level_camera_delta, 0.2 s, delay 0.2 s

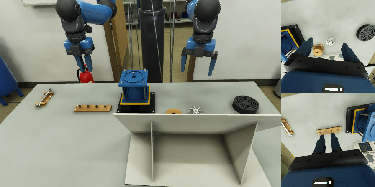R -246 334 599, 0 100 0, 100 0 -4, 23. L 202 355 574, 0 100 0, 92 0 -38, 94. Camera 525, -4 63 78, 100 6 0

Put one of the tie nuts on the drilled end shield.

R520544483 L500500500
